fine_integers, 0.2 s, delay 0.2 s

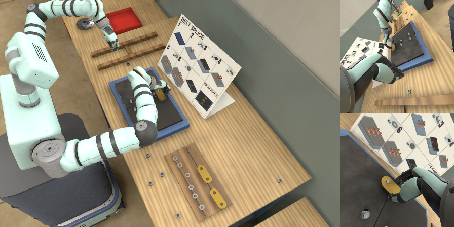R 589 -9 905, 1 -1 -100, 100 -3 1, 30, tips 13 18 105, 17 60 105, 4 60 105. L 471 271 1004, -1 1 -100, -42 91 1, 0, tips 11 -40 102, 18 -37 104, 3 -41 105. Base. Camera 290 -717 1887, 25 50 -83, 90 -44 0
58947,-938,90525,22454,21808,-3,2969,1287,1786,10468,1738,5986,10537,382,6044,10532,47050,27108,100368,6748,-30585,-145,0,1060,-3951,10238,1777,-3701,10368,305,-4110,10498,0,0,0

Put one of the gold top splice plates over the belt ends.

58946,-946,90546,22454,21809,-2,3511,1283,1472,10472,1743,6287,10531,382,6376,10521,47048,27108,100369,6747,-30585,-143,0,1444,-4698,9937,1703,-3329,10185,363,-3721,10297,-11,19,3
